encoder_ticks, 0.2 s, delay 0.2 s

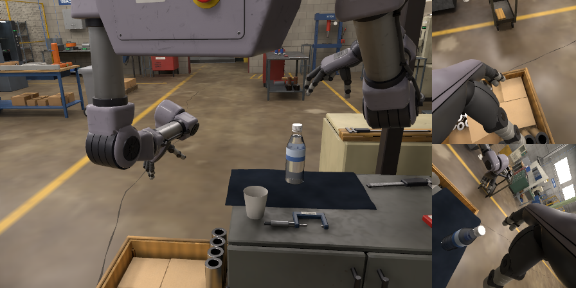R joints 32 13 81 -120 100 83, 548 -142 309, 32 18 -93, -22 97 11, 96, tips 15 -10 123, 26 104 125, 5 105 125, -11 40 67, -27 38 60. L joints -11 1 99 -23 -79 131, 383 353 64, 51 -13 -85, 41 -83 38, 96, tips 15 13 123, 26 -105 124, 5 -106 125, -16 -106 122, -40 -102 103. Torso joints 798. Base. Camera -510 -259 515, 85 40 -34, 42 -91 -3
2410,2195,2965,678,3185,2995,96,15,-10,123,26,104,125,5,105,125,-11,40,67,-27,38,60,1926,2055,3177,1785,1147,3535,96,15,13,123,26,-105,124,5,-106,125,-16,-106,122,-40,-102,103,798,0,0,2048

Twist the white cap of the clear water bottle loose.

2381,2189,3004,667,3152,3073,95,15,-8,124,26,103,126,5,103,125,-11,40,67,-27,37,60,1991,2073,3185,1940,1219,3253,96,15,12,123,26,-105,124,5,-106,125,-16,-106,122,-40,-102,103,798,0,0,2048
